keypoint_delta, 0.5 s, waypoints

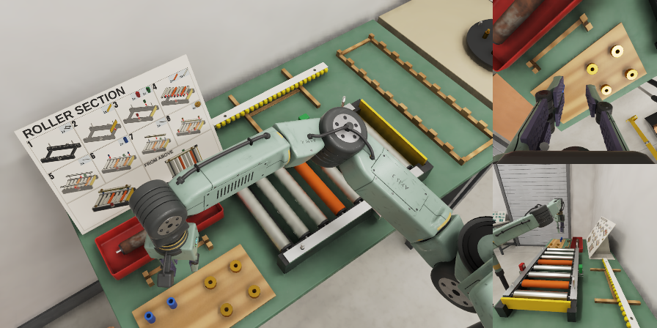R -143 818 292, 1 100 0, 100 -1 -6, 32. Base. Camera 1815, -1 84 55, 100 2 0

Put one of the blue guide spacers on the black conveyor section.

R464563453497500495497501507 B500500500
